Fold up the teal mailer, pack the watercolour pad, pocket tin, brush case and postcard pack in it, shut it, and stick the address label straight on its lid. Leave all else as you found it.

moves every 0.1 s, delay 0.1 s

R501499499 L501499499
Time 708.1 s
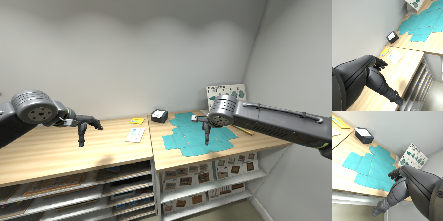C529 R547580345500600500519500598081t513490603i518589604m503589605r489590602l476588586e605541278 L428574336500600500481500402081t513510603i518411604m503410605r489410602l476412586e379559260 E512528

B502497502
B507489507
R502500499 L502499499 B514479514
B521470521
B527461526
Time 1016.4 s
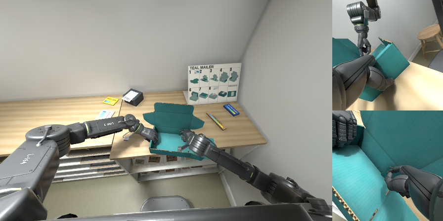C548 R531650326499600505488495599000t528565579i525593602m504533554r491532549l482531546e596614256 L483657328519598496405520523005t513469603i517451605m504452604r489453602l477451592e411582290 E497548

R513499489501488499500i500503498
R517500487501484500500i500502499
R520500487501481500500i499500500
R522500488500479501500
R522500491500479501500i499498501
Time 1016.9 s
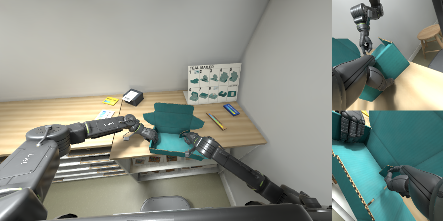C548 R538650322498600506466494594000t528565579i524594601m504533554r491532549l482531546e607607251 L483657328519598496405519523005t513469603i517451605m504452604r489453602l477451592e411582291 E497548

R522500494500479501500
R523500497500479500500i500499501
R524499499500479500500
R525499500500479500500
R526498500500479500500
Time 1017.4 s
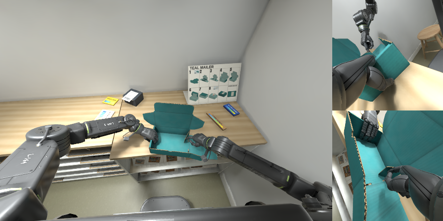C548 R547650320497600506442494582000t528565579i524593602m504533554r491532549l482531546e619592253 L483657328519598496405519523005t513469603i517451605m504452604r489453602l477451592e411582290 E497548

R527497497500478500500i500499500
R528496492499479500500
R529495489499479500500
R530495487499479500500
R530495484499479499500
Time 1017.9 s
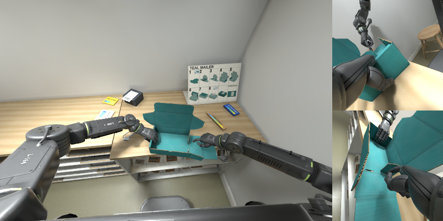C548 R558649318496600504421494561000t528565579i524592602m504533554r491532549l482531546e627576254 L483657328519598496405519523005t513469603i517451605m504452604r489453602l477451592e411581290 E497548

R529496480499479499500
R527497476499479499500
R525498472499479499500
R516499464499479499500
R503500458499480499500
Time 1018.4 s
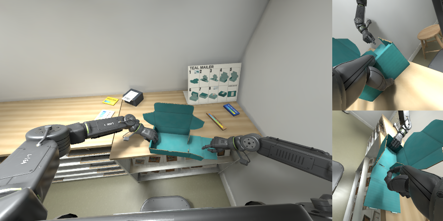C548 R570648307497600502406496533000t528565579i524592602m504533554r491532549l482531546e630565251 L483657328519598496405519523005t513469603i517451605m504452604r489453602l477451592e411582290 E497548

R485500464499484500500
R471501476499490500500
R467501489499494500500
R470501496
R479501499
